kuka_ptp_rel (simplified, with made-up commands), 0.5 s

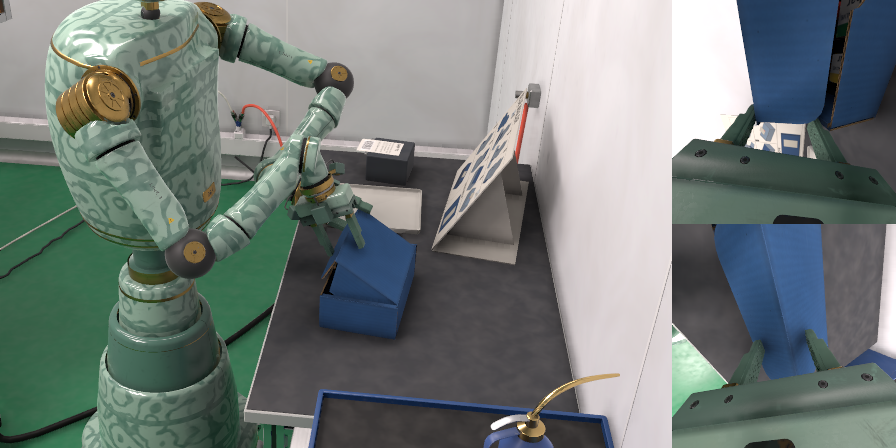R joints 41 13 -49 108 67 -132 8, 472 -65 991, 42 2 -91, 90 6 42, 58. L joints 75 17 -123 112 37 -124 60, 468 74 974, 94 6 -33, -34 24 -91, 69. Torso joints 414. Base. Camera 864 -1487 1912, -24 83 -51, 96 29 3

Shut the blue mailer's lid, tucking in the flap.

R: PTP_REL {A1 -3.04, A2 6.19, A3 -9.51, A4 5.22, A5 -26.21, A6 19.15, A7 -2.86}
R: GRIP(50.9)
L: GRIP(70.2)
